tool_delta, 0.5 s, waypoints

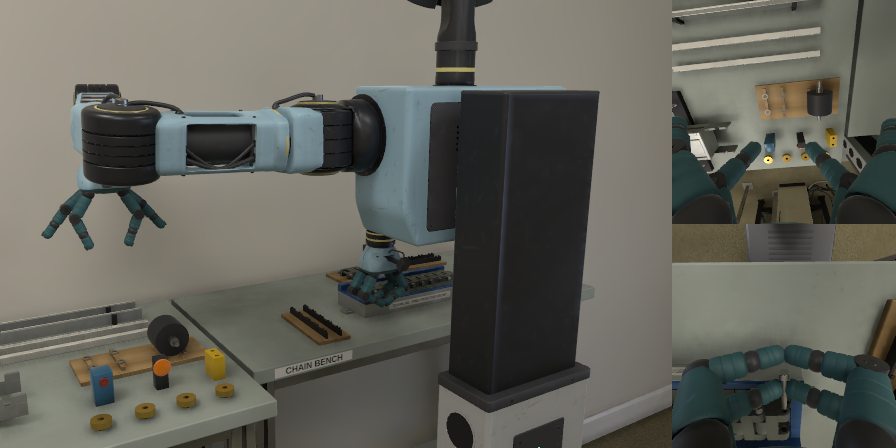R 91 456 1267, 0 100 1, -85 0 -53, 0, tips 19 -6 108, 19 7 108, -19 9 109, -19 -9 109. L -384 263 1068, 0 100 0, 90 0 43, 112, tips 19 92 115, 19 -92 115, -19 -32 131, -19 31 132. Base. Camera 483, 0 22 98, 100 -1 0

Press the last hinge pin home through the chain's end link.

R495500500501504500500t500500499i500498499m500497498r500503498 L501500500t500500500i500500500m500501500r500500500 B500500500
